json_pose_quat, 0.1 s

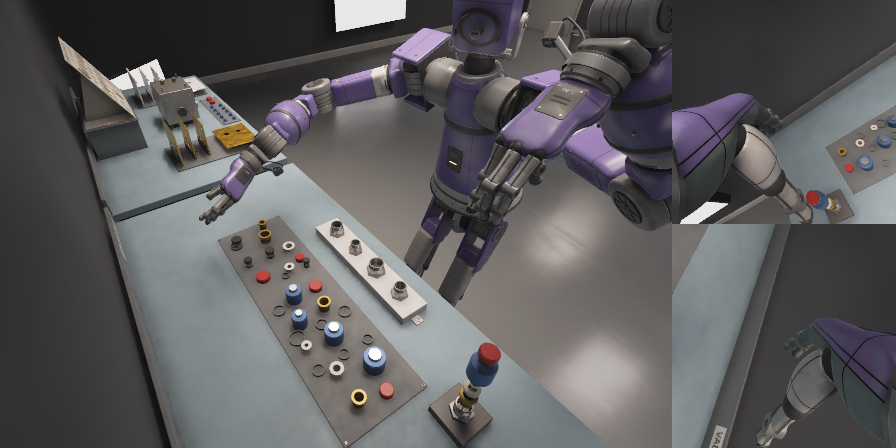R 676 -238 217, 73 -42 -54, 51 86 3, 96, tips 15 -12 123, 23 106 124, 6 106 125, -10 40 66. L 420 373 512, 0 0 -100, -100 0 0, 96, tips 15 12 123, 21 -106 124, 4 -106 125, -13 -107 122. Base. Camera 814 573 789, -41 -64 -65, -83 55 -2
{"right": {"position": [0.676, -0.238, 0.217], "rotation": [0.465, 0.237, 0.845, -0.116], "gripper": 0.096, "thumb": [0.015, -0.012, 0.123], "index": [0.023, 0.106, 0.124], "middle": [0.006, 0.106, 0.125], "ring": [-0.010, 0.040, 0.066]}, "left": {"position": [0.420, 0.373, 0.512], "rotation": [0.001, 0.707, -0.707, 0.002], "gripper": 0.096, "thumb": [0.015, 0.012, 0.123], "index": [0.021, -0.106, 0.124], "middle": [0.004, -0.106, 0.125], "ring": [-0.013, -0.107, 0.122]}, "base": [0.000, 0.000, 0.000]}

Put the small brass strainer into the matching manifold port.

{"right": {"position": [0.651, -0.269, 0.188], "rotation": [0.309, 0.386, 0.866, -0.077]}}
